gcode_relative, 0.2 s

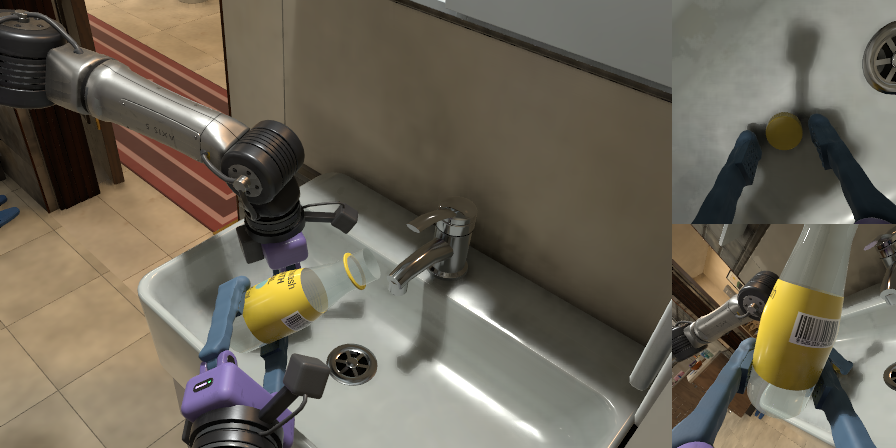R 496 234 967, 3 100 -1, 57 -2 -82, 46. L 520 414 811, 12 4 -99, 35 -94 0, 47. Camera 549 -157 1401, 4 77 -64, 100 -2 3

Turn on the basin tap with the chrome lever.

T1 G91 G1 X0.0 Y0.0 Z0.0 A0.0 B0.0 C0.0 S35.8
T2 G91 G1 X-4.6 Y-4.6 Z29.5 A0.0 B0.0 C0.0 S35.5
